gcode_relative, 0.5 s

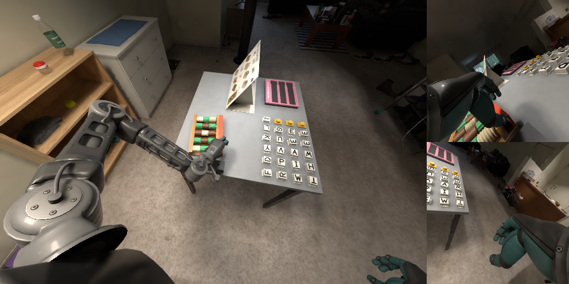R 464 -324 181, 0 0 -100, 99 -16 0, 31, tips 15 24 124, 24 70 125, 6 70 125, -10 40 66. L 491 276 73, 51 14 -85, -82 -23 -53, 42, tips 15 -20 124, 24 -77 125, 7 -78 125, -10 -40 66. Base. Head 46 57. Camera 208 50 696, 38 39 -84, 72 -70 0

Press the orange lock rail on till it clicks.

T1 G91 G1 X0.0 Y0.0 Z0.0 A0.0 B0.0 C0.0 S30.9
T2 G91 G1 X1.0 Y47.3 Z51.7 A-3.9 B11.8 C0.2 S63.8
T2 M100 (thumb) 1.1 9.1 0.3
T2 M100 (index) 0.1 -3.2 0.1
T2 M100 (middle) 0.1 -4.2 0.1
